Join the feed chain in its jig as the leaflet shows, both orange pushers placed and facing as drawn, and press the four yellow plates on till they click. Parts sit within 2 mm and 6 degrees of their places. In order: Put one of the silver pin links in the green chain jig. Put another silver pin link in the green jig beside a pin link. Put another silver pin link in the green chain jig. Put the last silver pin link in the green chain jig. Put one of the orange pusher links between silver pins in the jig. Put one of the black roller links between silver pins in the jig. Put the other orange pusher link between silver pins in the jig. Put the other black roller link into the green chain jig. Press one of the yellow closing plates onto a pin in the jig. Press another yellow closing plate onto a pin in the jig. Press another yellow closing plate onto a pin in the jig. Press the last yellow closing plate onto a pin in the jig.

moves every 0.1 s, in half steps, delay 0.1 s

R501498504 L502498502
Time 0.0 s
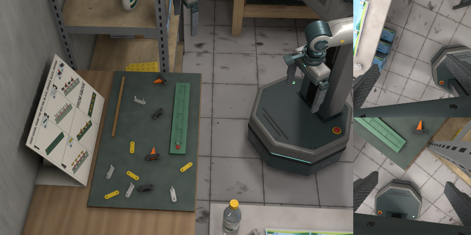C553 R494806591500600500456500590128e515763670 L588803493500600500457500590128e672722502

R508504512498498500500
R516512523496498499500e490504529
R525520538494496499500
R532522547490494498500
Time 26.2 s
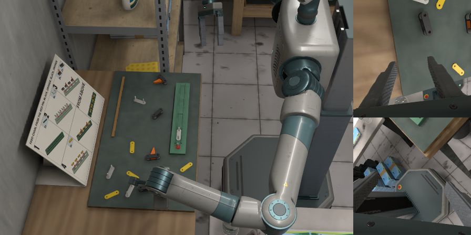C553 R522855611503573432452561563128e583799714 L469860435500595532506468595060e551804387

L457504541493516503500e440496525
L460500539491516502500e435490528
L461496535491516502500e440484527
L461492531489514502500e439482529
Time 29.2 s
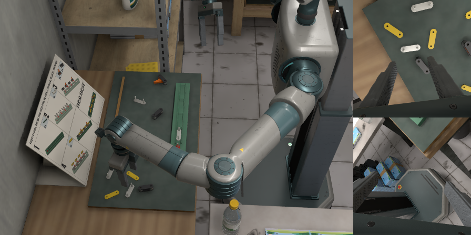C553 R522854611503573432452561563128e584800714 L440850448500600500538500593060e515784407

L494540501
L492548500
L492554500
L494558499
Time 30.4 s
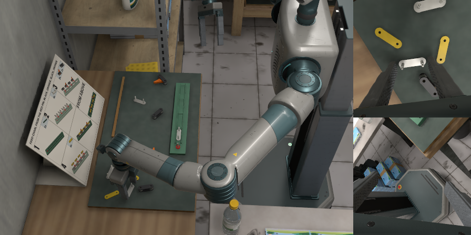C553 R522854611503573432452561563128e584800714 L438873448500600500538500593060e513794409

hold
hold
L504498499500500500492
hold
L502498498500500500492
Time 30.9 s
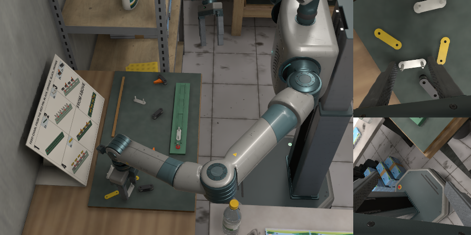C553 R522855611503573432452561563128e584800714 L438873448500600500538500593053e513794409

hold
L502498500500500500492
L502498500
hold
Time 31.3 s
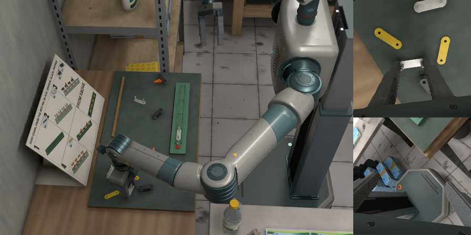C553 R522855611503573432452561563128e584800714 L438873448500600500538500593043e513794409

hold
L502498500500500500492
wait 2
L502492500
L502484500
L502468500
L504452501e502476498
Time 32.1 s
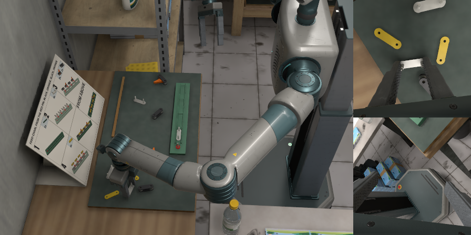C553 R522855611503573432452561563128e584800714 L438872449501600500538500593043e513794409

L505430505e500468498
L510420512500498500500e500464500
L522432533500494500500e498474502
L534454554500492500500e497480504
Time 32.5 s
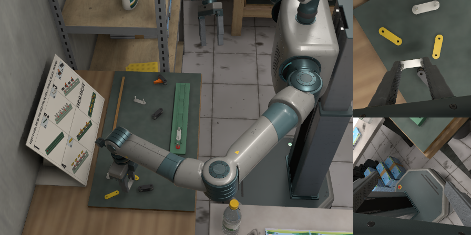C553 R522855611503573432452561563128e584799714 L439861450500600500537500593043e514788409

L543478572500490498500
L548492579500490498500
L551496581500490498500
L556500580502490500500
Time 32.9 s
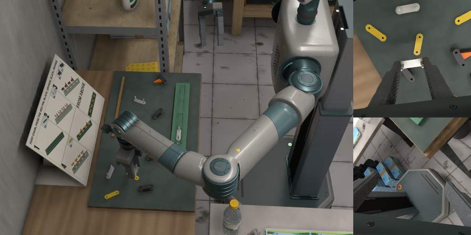C553 R522855611503573432452561563128e584800714 L445857460500600500532500595043e513786409

L556500578502490500500
L554502578502490498500
L551502581500492498500e477496522
L549502583500492498500
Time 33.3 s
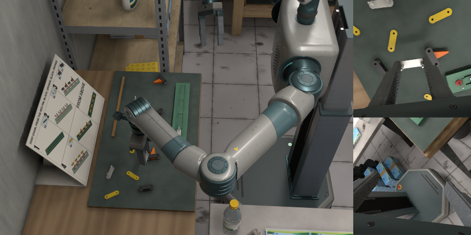C553 R522854611503573432452561563128e584799714 L454857474500600500526500596043e511787411

L548498587500490500500
L548496589502490500500
L552496588502490500500
L555496584502490498500
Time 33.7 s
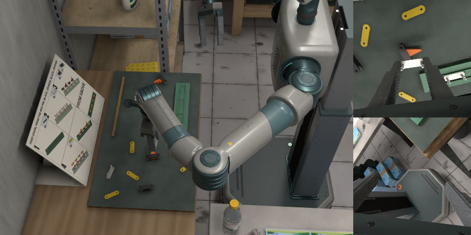C553 R522855611503573432452561563128e584800714 L462857489500600500521500598043e506786416

L556498580500490498500e462494548
L554498580500490498500
L554500580500492500500
L554500580500492500500
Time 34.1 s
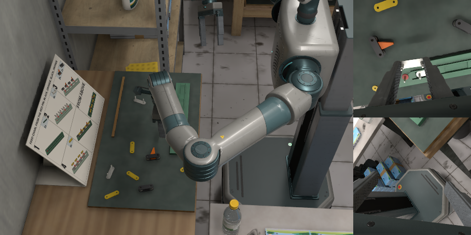C553 R522854611503573432452561563128e584799714 L471857503500600500515500599043e500785424

L554498580502492500500
L552498579502492498500
L546512576
L540530569e467514565
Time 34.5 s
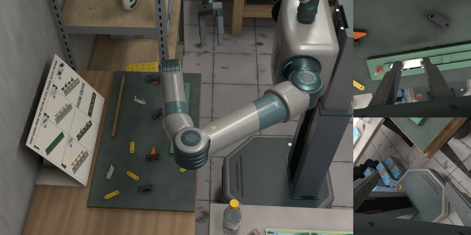C553 R522855611503573432452561563128e584799714 L481857519500600500509500600043e492786437

Re496506499 L526544546
L512550523
L505538505
L505530497
